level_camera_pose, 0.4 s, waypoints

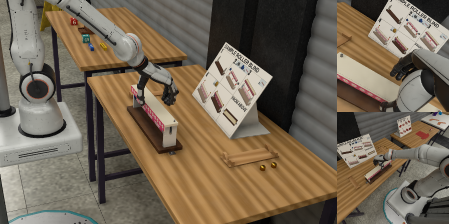R -21 746 1505, -5 99 11, 91 0 42, 76, tips 21 18 177, 30 115 178, 6 115 178, -18 116 172, -39 119 155. Base. Camera 879, 2 47 88, 100 -5 0
R495687626495599511591500542076t500500500i500500500m500500500r500500500l500500500 B500500500

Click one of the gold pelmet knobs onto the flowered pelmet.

R507679620493599510595504532076t500499499
